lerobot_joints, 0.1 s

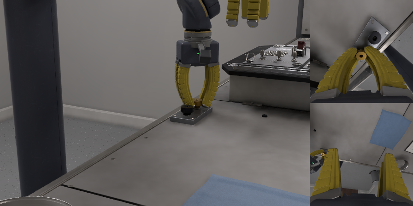R joints 80 64 -76 86 124 -117 72, 591 -529 1030, 0 0 -100, -20 -98 0, 110. L joints 79 -16 -114 68 -115 78 -6, 498 -226 803, 1 0 -100, -95 -32 -1, 18. Camera 540 -1278 1103, -13 95 -27, 99 13 0
{"right_j1.pos": 79.7, "right_j2.pos": 64.1, "right_j3.pos": -75.6, "right_j4.pos": 86.2, "right_j5.pos": 123.9, "right_j6.pos": -116.6, "right_j7.pos": 71.8, "right_grip.pos": 100, "left_j1.pos": 78.8, "left_j2.pos": -16.1, "left_j3.pos": -114.4, "left_j4.pos": 68.0, "left_j5.pos": -115.2, "left_j6.pos": 78.4, "left_j7.pos": -6.1, "left_grip.pos": 17}

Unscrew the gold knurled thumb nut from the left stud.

{"right_j1.pos": 79.7, "right_j2.pos": 64.1, "right_j3.pos": -75.6, "right_j4.pos": 86.2, "right_j5.pos": 123.9, "right_j6.pos": -116.6, "right_j7.pos": 71.8, "right_grip.pos": 100, "left_j1.pos": 78.9, "left_j2.pos": -16.1, "left_j3.pos": -114.4, "left_j4.pos": 68.1, "left_j5.pos": -115.2, "left_j6.pos": 78.4, "left_j7.pos": -6.2, "left_grip.pos": 0}
